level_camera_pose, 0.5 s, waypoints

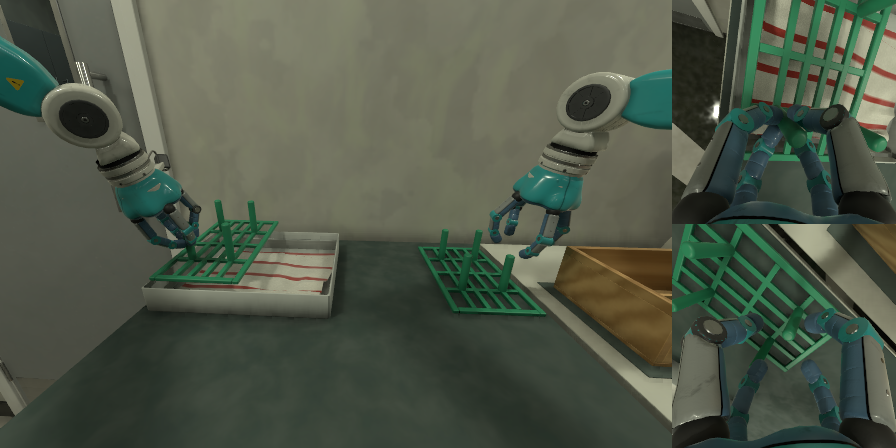R 309 179 409, -12 97 21, -18 19 -97, 51, tips 0 -32 124, 32 0 123, 0 32 123, -31 0 123. L -262 181 421, 20 91 36, 53 -41 74, 10, tips 0 13 123, 10 0 123, 0 -10 122, -11 0 123. Base. Head 6 20. Camera 287, 0 34 94, 100 0 0
R577545352488597521482519403051t500500500i500500500m500500500r500500500 L435545355520591536553459574010t500500500i500500500m500500500r500500500 B500500500 E500500

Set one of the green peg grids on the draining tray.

R577545353489597521482519403051 L433545355520591536553459574000t499484491i477496485m496516491r519496489 E500502
